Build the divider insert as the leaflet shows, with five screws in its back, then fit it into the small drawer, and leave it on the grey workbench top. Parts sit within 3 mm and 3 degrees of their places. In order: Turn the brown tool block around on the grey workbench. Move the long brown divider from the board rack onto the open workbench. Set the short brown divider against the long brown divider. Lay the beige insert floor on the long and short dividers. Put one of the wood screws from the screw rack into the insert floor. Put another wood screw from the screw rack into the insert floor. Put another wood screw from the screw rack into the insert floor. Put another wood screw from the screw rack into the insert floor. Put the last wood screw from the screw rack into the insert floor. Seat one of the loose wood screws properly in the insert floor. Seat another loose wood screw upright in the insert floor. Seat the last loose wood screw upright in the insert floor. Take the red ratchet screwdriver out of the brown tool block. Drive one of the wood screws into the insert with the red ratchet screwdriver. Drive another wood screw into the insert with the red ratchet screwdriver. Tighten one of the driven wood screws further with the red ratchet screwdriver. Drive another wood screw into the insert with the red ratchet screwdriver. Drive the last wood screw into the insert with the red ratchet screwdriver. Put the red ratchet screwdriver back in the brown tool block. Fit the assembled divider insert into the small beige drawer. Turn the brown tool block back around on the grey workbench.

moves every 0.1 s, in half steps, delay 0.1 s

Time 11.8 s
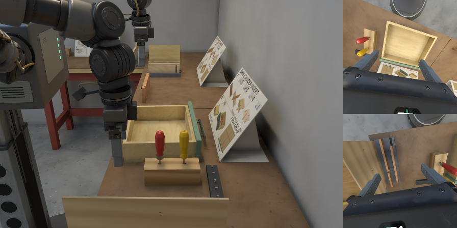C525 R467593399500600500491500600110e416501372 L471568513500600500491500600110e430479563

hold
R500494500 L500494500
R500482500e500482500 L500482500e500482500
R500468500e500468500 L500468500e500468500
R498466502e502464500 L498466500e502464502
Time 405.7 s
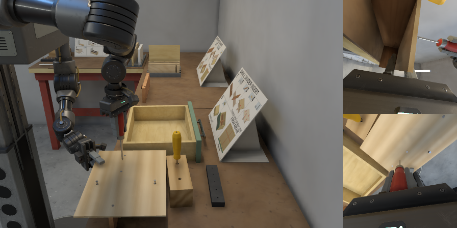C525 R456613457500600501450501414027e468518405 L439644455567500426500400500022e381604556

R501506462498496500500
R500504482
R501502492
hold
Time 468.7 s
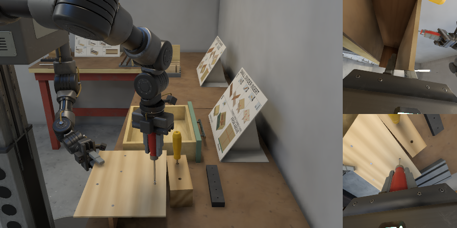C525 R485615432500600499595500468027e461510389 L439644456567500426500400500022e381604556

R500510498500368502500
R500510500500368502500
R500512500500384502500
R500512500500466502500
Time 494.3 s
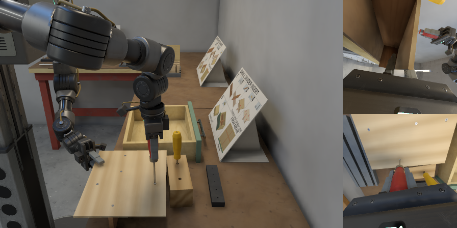C525 R485617432501600500476501597027e457523385 L439644456567500426500400500022e381604556

R498516500500368502500e505492505
R498516498500368500500e503500504
R498516498500368500500
R498516498500366500500
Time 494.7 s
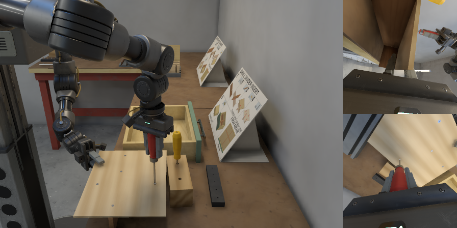C525 R485617432501600500409501542027e458520386 L439644456567500426500400500022e381604556

R498516498500368500500
R498516498500368500500e507484509
R498516498498368502500
R498516498498368502500
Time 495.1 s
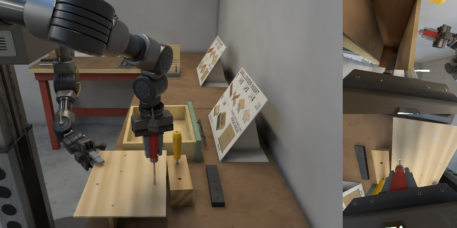C525 R485617432501600501411501455027e459516386 L439644456567500426500400500022e381604556

R498516498500368502500
R495516497500368502500e508484513
R497516496500366502500e501498504
R497516496500368502500
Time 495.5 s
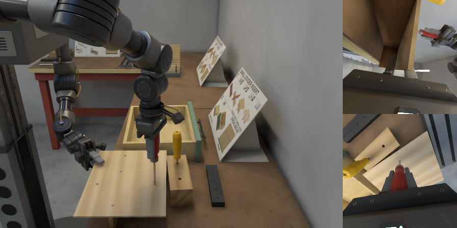C525 R485617432500600500479500402027e461512389 L439644456567500426500400500022e381604556

R500516498500366502500e500510502
R500516498500368502500e500508502
R499516496500368502500e503510504
R499516496500368502500e500514500
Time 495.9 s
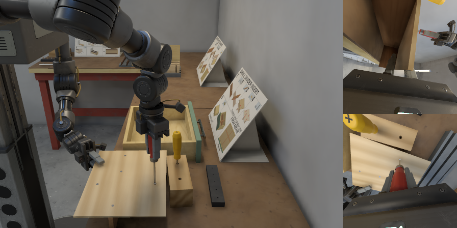C525 R485617432500600499563499423027e461511389 L439644456567500426500400500022e381604556

R499516496500368502500
R500518498500366502500
R500520498500368502500e501514504
R500520500498370502500e500520502
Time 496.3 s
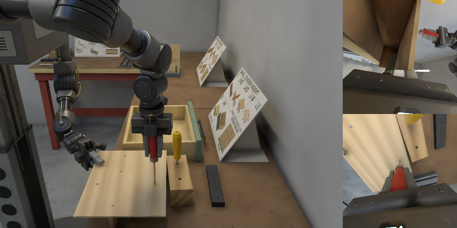C525 R485617432501600499600499501027e461510389 L439644456567500426500400500022e381604556

R500520500500368502500e503508508
Re505502509
R498522498500510502500
R498522498500586502500
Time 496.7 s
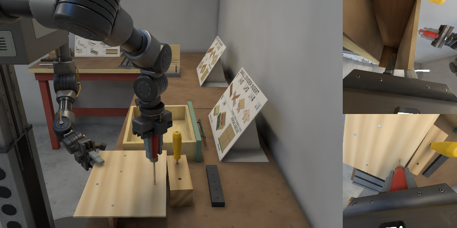C525 R485617432501600499570500572027e461510390 L439644456567500426500400500022e381604556

R497522496502618502500
R495522497502624502500
R495522497502626502500
R495522497502624502500
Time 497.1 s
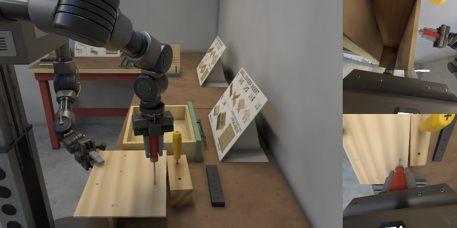C525 R485617432501600499599500512027e460514388 L439644456567500426500400500022e381604556

R494522499502626502500
R494522501502626502500e493528493
R494522501502624502500
R496522501502624502500e496526499
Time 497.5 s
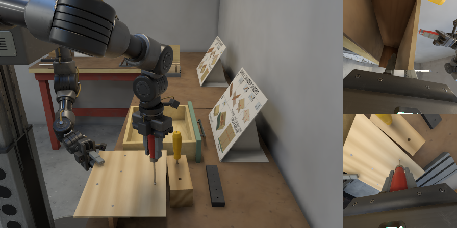C525 R485617432501600499568499427027e459519386 L439644456567500426500400500022e381604556

R496522501502624502500e496524499
R498522500503626504500e496522499
R498522500504626501500
R498522500504626501500
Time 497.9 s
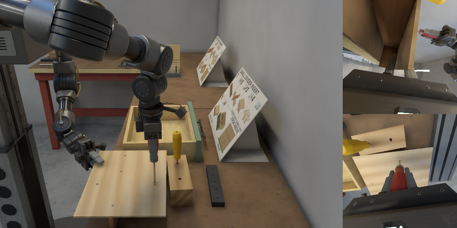C525 R484617432501600499502499400027e458520386 L439644456567500426500400500022e381604556

R498522500502626502500
R500522500502624502500
R500522500502624502500
R500522500502624502500e496518499
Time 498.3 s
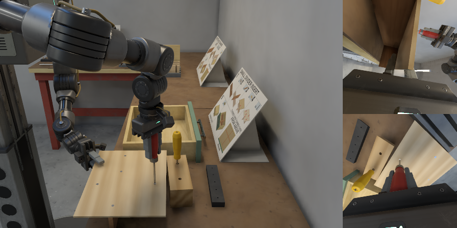C525 R484617432501600500427501432027e457525385 L439644456567500426500400500022e381604556

R502522498504626501500e498512500
R502522498504626501500e500500500
R502522498502626502500e498510500
R502522498502624502500e498516502
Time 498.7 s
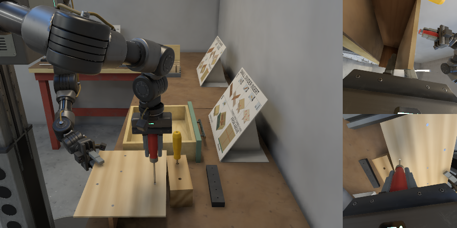C525 R485617432501600500402501520027e457525385 L439644456567500426500400500022e381604556

R500522498502624502500e501510504
R500522498502624500500e498510500
R500522498502624500500e501510504
R499522496502600502500e500506502
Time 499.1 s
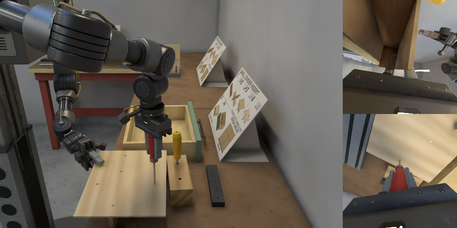C525 R485617432502600499449502586027e457525385 L439644456567500426500400500022e381604556

R499522496502556502500
hold
hold
hold
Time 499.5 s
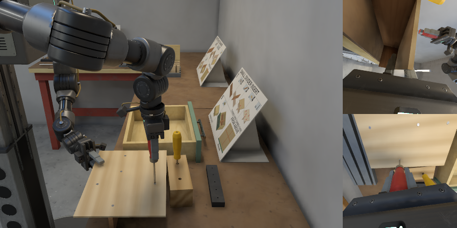C525 R485617432501600499481501598027e457524385 L439644456567500426500400500022e381604556

R498518498500456502500
R498516498500410502500
R498514498500382502500e505488503
R498514498500378502500e507484507
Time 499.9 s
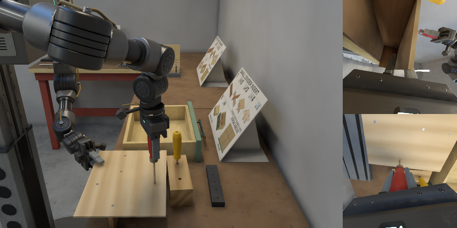C525 R485617432501600499455501589027e457523385 L439644456567500426500400500022e381604556

R498514500500378502500e507488509
R498514500500378500500e507490509
R498516500500378500500e507490509
R496516499500376500500e507488509
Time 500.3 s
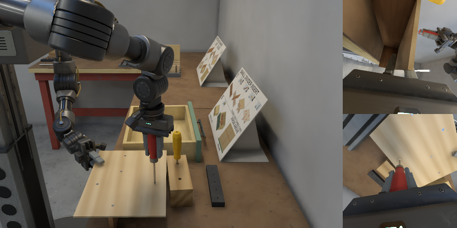C525 R485617432501600500404501528027e458519386 L439644456567500426500400500022e381604556

R498516498500378502500
R497516496500376502500
R497516496500376502500
R495516497500376502500e508490511
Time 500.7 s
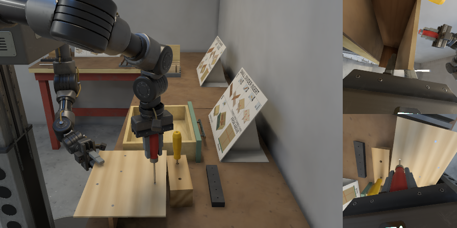C525 R485617432501600500415501448027e460515387 L439644456567500426500400500022e381604556

R498516498500378502500e510484517
R498516498500378502500e505496509
R497516496500378502500e500506502
R497514496500378502500e498508498
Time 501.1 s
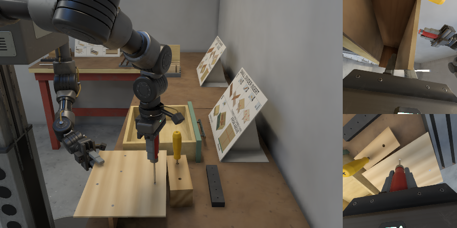C525 R485617432500600500481500402027e461512389 L439644456567500426500400500022e381604556

R499514496500378502500e500514500
R499516496500378502500e503504506
R500514498500376502500e500510502
R500516498500378502500e500508502
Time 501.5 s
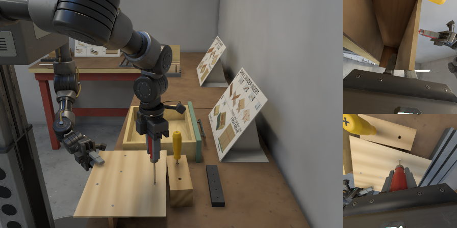C525 R485617432500600500559500420027e461512389 L439644455567500426500400500022e381604556

R500518498500378502500e500510502
R499520496500378502500e500510502
R502520498500378502500e503510506
R502520498500392502500
